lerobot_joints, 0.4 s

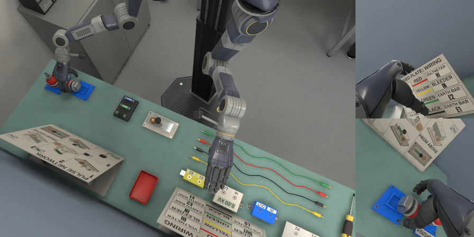R joints 45 28 -12 54 37 -60 -62, 513 -431 69, -1 -1 -100, 96 27 -2, 76, tips 15 1 124, 23 92 125, 6 92 125, -10 40 67, -22 39 60. L joints -42 15 76 115 5 -54 -21, 505 381 323, 46 19 -87, -80 -33 -50, 96, tips 15 12 123, 21 -106 124, 4 -106 125, -13 -107 122, -28 -104 102. Torso joints 760. Base. Camera 655 374 1181, -26 -22 -94, -60 80 -2
{"right_j1.pos": 45.2, "right_j2.pos": 27.8, "right_j3.pos": -11.7, "right_j4.pos": 53.7, "right_j5.pos": 37.1, "right_j6.pos": -60.3, "right_j7.pos": -62.1, "right_grip.pos": 79, "right_thumb_x.pos": 15.1, "right_thumb_y.pos": 1.3, "right_thumb_z.pos": 124.3, "right_index_x.pos": 23.5, "right_index_y.pos": 92.1, "right_index_z.pos": 125.0, "right_middle_x.pos": 6.3, "right_middle_y.pos": 92.3, "right_middle_z.pos": 125.3, "right_ring_x.pos": -9.8, "right_ring_y.pos": 39.9, "right_ring_z.pos": 66.5, "right_little_x.pos": -21.6, "right_little_y.pos": 39.0, "right_little_z.pos": 59.8, "left_j1.pos": -42.0, "left_j2.pos": 15.0, "left_j3.pos": 75.6, "left_j4.pos": 115.0, "left_j5.pos": 4.9, "left_j6.pos": -53.9, "left_j7.pos": -20.5, "left_grip.pos": 100, "left_thumb_x.pos": 15.1, "left_thumb_y.pos": 12.0, "left_thumb_z.pos": 123.1, "left_index_x.pos": 21.1, "left_index_y.pos": -105.7, "left_index_z.pos": 124.2, "left_middle_x.pos": 4.0, "left_middle_y.pos": -106.2, "left_middle_z.pos": 125.3, "left_ring_x.pos": -12.5, "left_ring_y.pos": -106.9, "left_ring_z.pos": 121.5, "left_little_x.pos": -28.1, "left_little_y.pos": -104.4, "left_little_z.pos": 102.2, "t1.pos": 759.6, "forward.pos": 0.0, "left.pos": 0.0, "turn_left.pos": 0.0}

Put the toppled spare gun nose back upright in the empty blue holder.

{"right_j1.pos": 44.1, "right_j2.pos": 29.0, "right_j3.pos": -11.0, "right_j4.pos": 45.3, "right_j5.pos": 39.7, "right_j6.pos": -54.5, "right_j7.pos": -66.9, "right_grip.pos": 79, "right_thumb_x.pos": 15.1, "right_thumb_y.pos": 1.2, "right_thumb_z.pos": 124.3, "right_index_x.pos": 23.5, "right_index_y.pos": 91.4, "right_index_z.pos": 125.6, "right_middle_x.pos": 6.6, "right_middle_y.pos": 92.6, "right_middle_z.pos": 125.3, "right_ring_x.pos": -9.8, "right_ring_y.pos": 40.0, "right_ring_z.pos": 66.8, "right_little_x.pos": -21.1, "right_little_y.pos": 39.3, "right_little_z.pos": 59.4, "left_j1.pos": -42.1, "left_j2.pos": 15.0, "left_j3.pos": 75.6, "left_j4.pos": 115.0, "left_j5.pos": 4.9, "left_j6.pos": -53.9, "left_j7.pos": -20.5, "left_grip.pos": 100, "left_thumb_x.pos": 15.0, "left_thumb_y.pos": 11.9, "left_thumb_z.pos": 123.1, "left_index_x.pos": 21.1, "left_index_y.pos": -105.6, "left_index_z.pos": 124.2, "left_middle_x.pos": 4.0, "left_middle_y.pos": -106.2, "left_middle_z.pos": 125.3, "left_ring_x.pos": -12.6, "left_ring_y.pos": -106.9, "left_ring_z.pos": 121.5, "left_little_x.pos": -28.2, "left_little_y.pos": -104.4, "left_little_z.pos": 102.2, "t1.pos": 759.7, "forward.pos": 0.1, "left.pos": -0.1, "turn_left.pos": 0.0}
